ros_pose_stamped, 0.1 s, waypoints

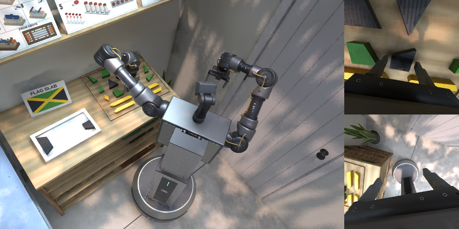R 456 -26 274, 0 0 -100, 0 -100 0, 110. L 324 512 38, 0 0 -100, 80 -59 0, 72. Base. Camera -751 63 1574, 54 5 -84, 35 -92 17
right_pose: {position: {x: 0.4560, y: -0.0255, z: 0.2741}, orientation: {x: 1.000, y: 0.000, z: 0.000, w: 0.000}}
right_gripper: {position: 0.1100}
left_pose: {position: {x: 0.3236, y: 0.5125, z: 0.0380}, orientation: {x: 0.893, y: 0.450, z: 0.000, w: 0.000}}
left_gripper: {position: 0.0716}
base: {forward: 0.0000, left: 0.0000, turn_left: 0.000}

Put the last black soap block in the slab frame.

right_pose: {position: {x: 0.4556, y: -0.0249, z: 0.2749}, orientation: {x: 1.000, y: 0.000, z: 0.000, w: 0.000}}
left_pose: {position: {x: 0.3232, y: 0.5124, z: 0.0374}, orientation: {x: 0.894, y: 0.448, z: 0.000, w: 0.000}}
left_gripper: {position: 0.0634}
base: {forward: 0.0002, left: -0.0001, turn_left: 0.000}
